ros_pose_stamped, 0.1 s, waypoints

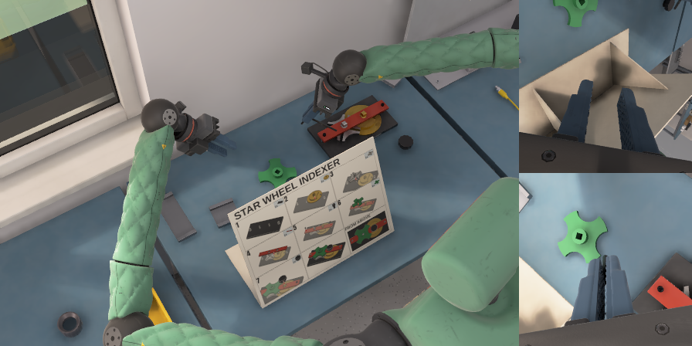R 768 -126 184, 20 43 -88, 77 -62 -13, 4. L 751 130 250, -31 -64 -71, -29 -64 71, 26. Base. Camera -133 554 1647, 47 -27 -84, -52 -85 -1
right_pose: {position: {x: 0.7685, y: -0.1259, z: 0.1839}, orientation: {x: -0.882, y: -0.403, z: -0.184, w: 0.160}}
right_gripper: {position: 0.0042}
left_pose: {position: {x: 0.7510, y: 0.1302, z: 0.2499}, orientation: {x: 0.902, y: -0.197, z: -0.089, w: 0.373}}
left_gripper: {position: 0.0255}
base: {forward: 0.0000, left: 0.0000, turn_left: 0.000}

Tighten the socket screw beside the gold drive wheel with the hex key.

right_pose: {position: {x: 0.7703, y: -0.2010, z: 0.1765}, orientation: {x: -0.760, y: -0.624, z: -0.165, w: 0.082}}
right_gripper: {position: 0.0000}
left_pose: {position: {x: 0.7511, y: 0.1304, z: 0.2499}, orientation: {x: 0.902, y: -0.197, z: -0.089, w: 0.374}}
base: {forward: 0.0001, left: 0.0006, turn_left: 0.000}
